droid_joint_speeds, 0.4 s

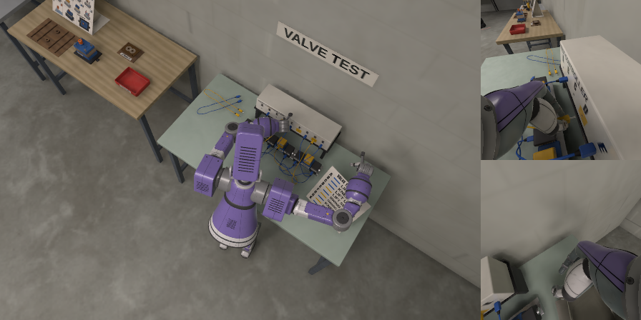R joints 61 101 -40 95 96 -66 78, 421 -522 325, 30 54 -79, 38 -82 -42, 14, tips 15 27 124, 15 68 125, 7 43 74, -10 40 66. L joints 93 2 -81 70 43 -99 154, 588 -45 186, 38 -33 -87, -18 -94 28, 0, tips 14 -37 124, 16 -59 126, 7 -44 63, -10 -42 56. Torso joints 494. Base. Camera -582 -171 2198, 39 12 -91, 35 -94 2

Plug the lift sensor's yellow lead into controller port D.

[0.00, 0.00, 0.00, 0.00, 0.00, 0.00, 0.00, 0.86, 0.000, 0.000, 0.000, 0.000, 0.000, 0.000, 0.000, 0.000, 0.000, 0.000, 0.000, 0.000, 0.00, -0.02, 0.00, -0.05, -0.01, 0.02, -0.02, 1.00, 0.000, 0.000, 0.000, 0.000, 0.000, 0.000, 0.000, 0.000, 0.000, 0.000, 0.000, 0.000, 0.000, 0.000, 0.000, 0.000]
